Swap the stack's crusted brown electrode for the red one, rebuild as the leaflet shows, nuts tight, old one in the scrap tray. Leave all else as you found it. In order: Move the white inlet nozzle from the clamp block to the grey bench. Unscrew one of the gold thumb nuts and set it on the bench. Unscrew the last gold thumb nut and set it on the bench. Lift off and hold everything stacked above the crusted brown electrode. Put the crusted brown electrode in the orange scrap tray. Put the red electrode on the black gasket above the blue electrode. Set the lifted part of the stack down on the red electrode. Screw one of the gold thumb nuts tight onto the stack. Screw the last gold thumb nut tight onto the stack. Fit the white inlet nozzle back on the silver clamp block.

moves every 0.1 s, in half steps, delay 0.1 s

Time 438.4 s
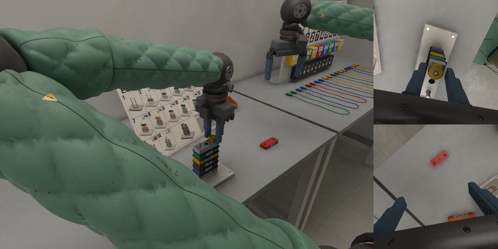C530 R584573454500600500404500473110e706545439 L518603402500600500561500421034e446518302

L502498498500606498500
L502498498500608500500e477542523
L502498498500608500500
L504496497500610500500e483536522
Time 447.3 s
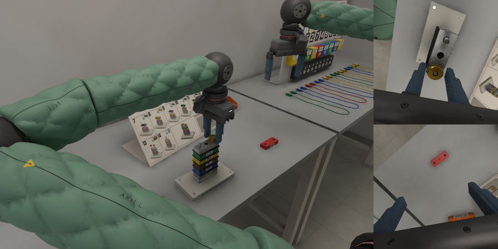C530 R584573455500600500404500473110e706545439 L518602402500600500440500580034e431547311

L504498497500610500500
L504496497500610500500e496520517
L502498498500608500500
L502496498500610502500e496520517
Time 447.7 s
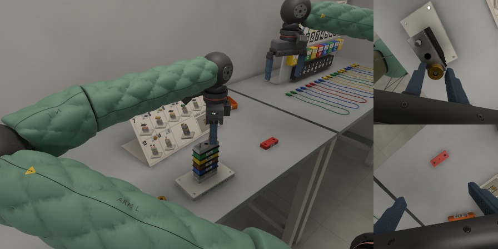C530 R584573455500600500404500473110e706545439 L518602402500600500518500598034e429552313

L502498498500608500500
L504496499500608500500e496518515
L502498500500608500500
L504496497502608500500e498518514
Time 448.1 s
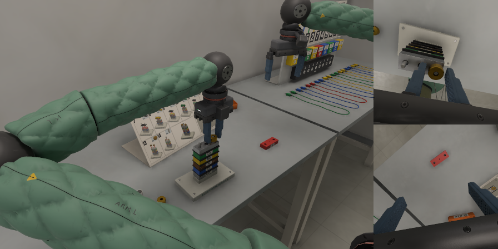C530 R584573455500600500404500473110e706545439 L518602402500600500590500544034e428557315

L502498498500610500500
L502496500500598500500e498514512
L504498499500558500500
L504496497
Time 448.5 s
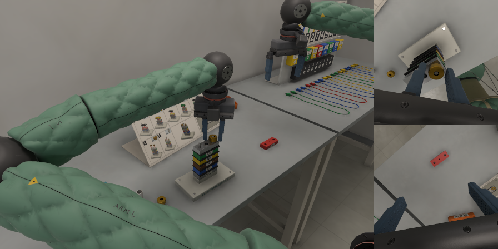C530 R584573455500600500404500473110e706545439 L518602402500600500596500472034e427560316

hold
L502498498500500500466
hold
hold
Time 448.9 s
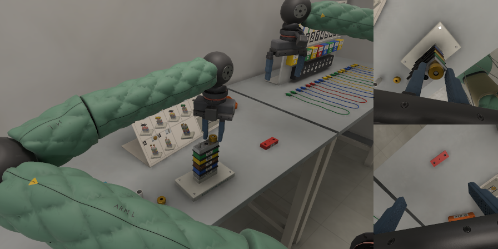C530 R584573455500600500404500473110e706545439 L518602402500600500595500468034e427560316

L502496500
L502496500500488500500
L502496500500450500500
L502496500500410500500e504486501
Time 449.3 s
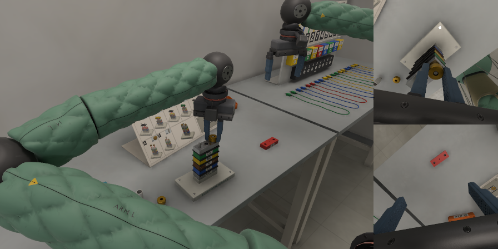C530 R584573455500600500404500473110e706545439 L518602402500600500597500476024e427560316

L502496500500392500500
L502496500500390500500e506482501
L502496500500390500500
L502496500500392500500e506482501
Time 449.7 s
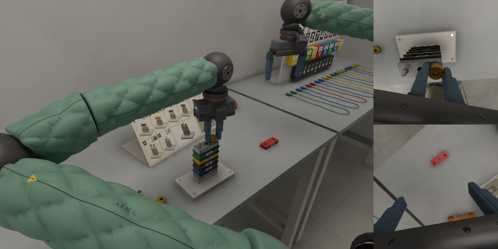C530 R584573455500600500404500473110e706545439 L518602402500600500590500543024e428556315

L502496500500390500500
L502496500500388500500e508480501
L502496500500392500500
L502496500500392500500e508478499
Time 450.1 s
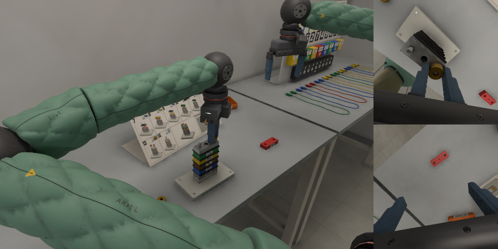C530 R584573455500600500404500473110e706545439 L518602402500600500520500598024e429552313

L502496500500390500500
L502496500500390500500e510476501
L502496498500392500500
L502496498500392500500e510478501
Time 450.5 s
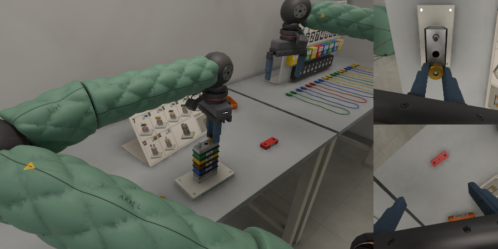C530 R584573455500600500404500473110e706545439 L518602402500600500449500586024e430548311

L502496498500390500500
L502496498500392500500e512474500
L502496498500392500500
L502496498500390500500e516470502
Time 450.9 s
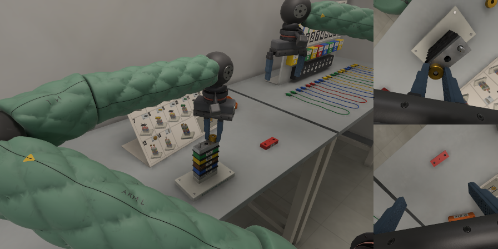C530 R584573455500600500404500473110e706545439 L518602402500600500401500511024e433541309

L502496498500392500500
L502496498500392500500e516468502
L502496498500392500500
L502496498500392500500e520466501
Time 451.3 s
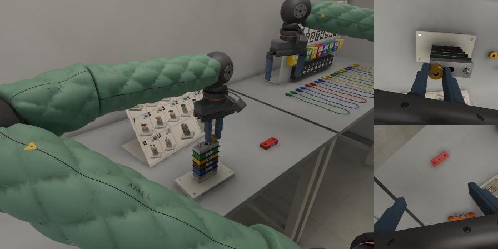C530 R584573455500600500404500473110e706545439 L518602402500600500418500443024e435536307

L502496500500392500500
L502496500500392500500e522464501
L502496500500392500500
L502496500500392500500e526458499
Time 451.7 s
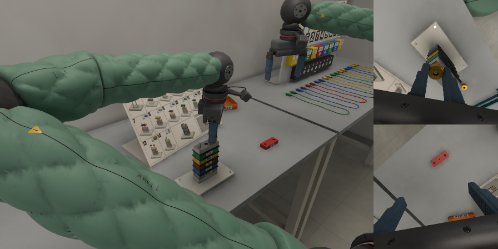C530 R584573454500600500404500473110e706545439 L518602402500600500486500401024e439529305

L502496500500392500500
L502496500500402500500e530456500
L502496500500440500500
hold
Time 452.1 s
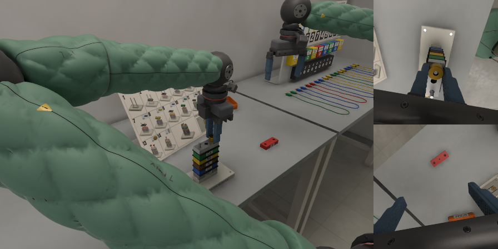C530 R584573454500600500404500473110e706545439 L518602402500600500560500420024e445520302

hold
hold
L502496500500500502510
hold
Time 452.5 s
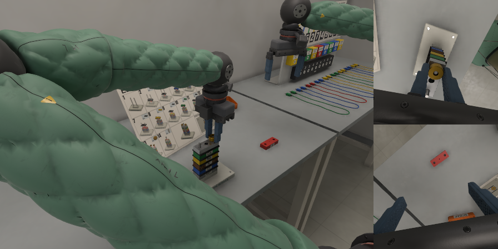C530 R584573455500600500404500473110e706545439 L518602402500600500567500426024e445519302

L502496500500502500500
hold
hold
hold
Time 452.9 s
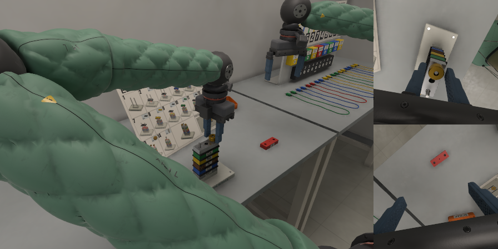C530 R584573455500600500404500473110e706545439 L518602402500600500567500426034e445519302

L504496497500510500500
L504496497500550500500
L502498498500590500500e477538523
L500500498500604500500
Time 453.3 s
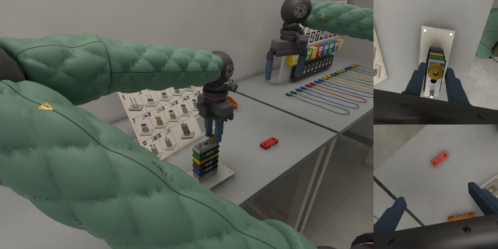C530 R584573455500600500404500473110e706545439 L518602402500600500546500411034e444521303

L502498498500608500500e477540523
L504496499500610500500
L506496499500608500500e483534522
L504498497500610500500
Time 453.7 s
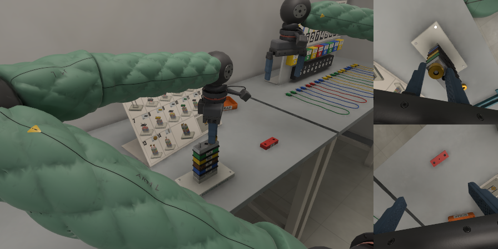C530 R584573455500600500404500473110e706545439 L518602402500600500467500405034e438530305

L502498498500610500500e485534520
L502498498500610500500
L502496500500608500500e489528520
L502498500500608500500
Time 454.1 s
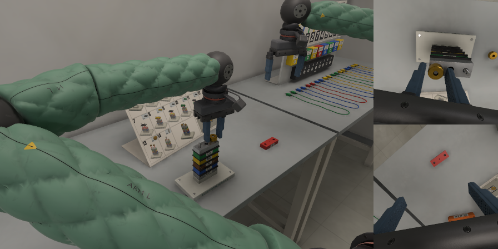C530 R584573455500600500404500473110e706545439 L518602402500600500408500461034e435538308

L504496499500608500500e491526519
L504498497500608500500
L502496498500610500500e492524517
L502498498500608500500
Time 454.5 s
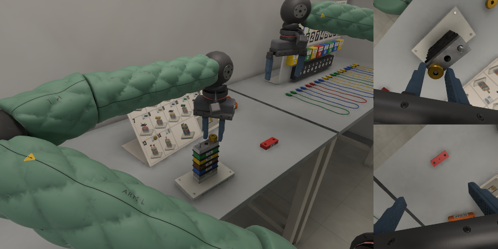C530 R584573455500600500404500473110e706545439 L518602402500600500409500541034e432544310

L504496497500608502500e492522517
L504498497500608500500e496520519
L502496500500608500500
L502498500500608500500e494522515
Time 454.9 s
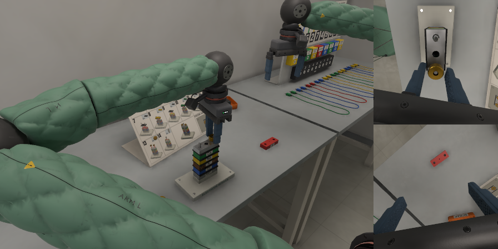C530 R584573455500600500404500473110e706545439 L518602402500600500468500595034e430548312

L502498498500610500500
L504496497500610500500e496520517
L502498498500608500500
L504496499502608500500e496520515
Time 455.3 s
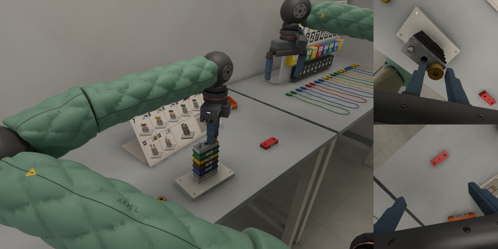C530 R584573455500600500404500473110e706545439 L518602402500600500548500588034e429553313

L502498498500608500500
L502496498500610500500e498518514
L502498500500606500500
L504498499500610500500e496518515
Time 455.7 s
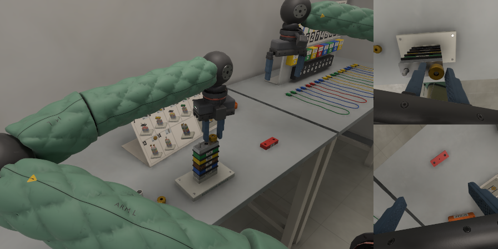C530 R584573455500600500404500473110e706545439 L518602402500600500597500525034e428557315

L504498497500598500500
L504496497500560500500
hold
hold
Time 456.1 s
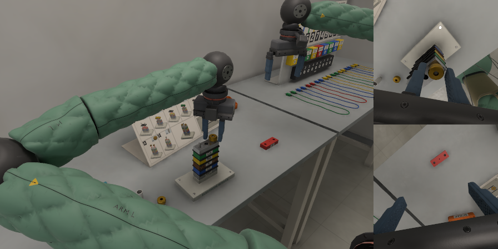C530 R584573455500600500404500473110e706545439 L518602402500600500595500469034e427560316

L502496498502500500466
hold
hold
L504498499
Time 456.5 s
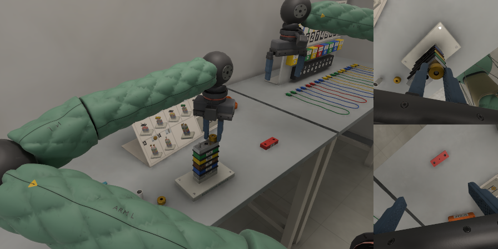C530 R584573455500600500404500473110e706545439 L518602402500600500595500468025e427561316

hold
hold
L502498500500488500500
L502498500500450500500e504488503
L502498500500410500500
